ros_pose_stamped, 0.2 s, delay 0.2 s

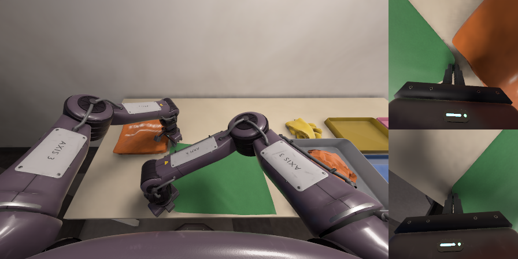R 262 116 14, -1 2 -100, 72 -69 -2, 2. L 576 117 13, -2 -2 -100, 69 72 -3, 5. Base. Head 0 50. Camera 131 1 684, 64 0 -77, 0 -100 0
right_pose: {position: {x: 0.2621, y: 0.1157, z: 0.0136}, orientation: {x: -0.920, y: -0.392, z: 0.002, w: 0.009}}
right_gripper: {position: 0.0022}
left_pose: {position: {x: 0.5763, y: 0.1169, z: 0.0134}, orientation: {x: -0.375, y: -0.927, z: 0.014, w: 0.005}}
left_gripper: {position: 0.0046}
base: {forward: 0.0000, left: 0.0000, turn_left: 0.000}
head: {pan: 0.001, tilt: 0.874}

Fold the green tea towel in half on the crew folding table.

right_pose: {position: {x: 0.2624, y: 0.1140, z: 0.0093}, orientation: {x: -0.920, y: -0.392, z: 0.004, w: 0.009}}
right_gripper: {position: 0.0000}
left_pose: {position: {x: 0.5744, y: 0.1156, z: 0.0086}, orientation: {x: -0.374, y: -0.927, z: 0.016, w: 0.009}}
left_gripper: {position: 0.0000}
base: {forward: 0.0000, left: 0.0001, turn_left: 0.000}
